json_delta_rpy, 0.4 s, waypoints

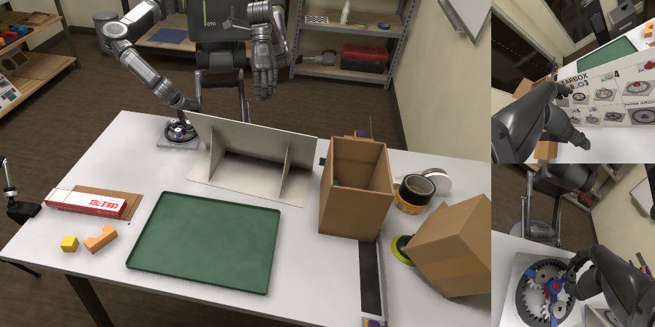R 450 -157 65, 0 1 -100, -75 67 1, 28, tips 15 26 124, 24 68 125, 7 68 125, -10 40 66, -21 40 59. L 622 82 305, 0 0 -100, -100 0 0, 96, tips 15 12 123, 21 -106 124, 4 -106 125, -13 -107 122, -28 -104 102. Base. Camera 1589 -77 871, -73 10 -67, 11 99 2

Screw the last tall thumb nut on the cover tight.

{"right": {"position": {"x": 0.2, "y": 0.4, "z": -0.2}, "rotation": {"roll": -0.1, "pitch": 0.0, "yaw": 51.5}, "index": {"index_x": -0.1, "index_y": -0.6, "index_z": 0.1}, "middle": {"middle_x": -0.5, "middle_y": -0.4, "middle_z": 0.0}, "ring": {"ring_x": 0.0, "ring_y": 0.0, "ring_z": 0.2}, "little": {"little_x": -0.4, "little_y": 0.1, "little_z": -0.3}}, "left": {"position": {"x": -0.5, "y": 0.2, "z": -0.3}}, "base": {"forward": -0.1, "left": 0.1, "turn_left": 0.0}}
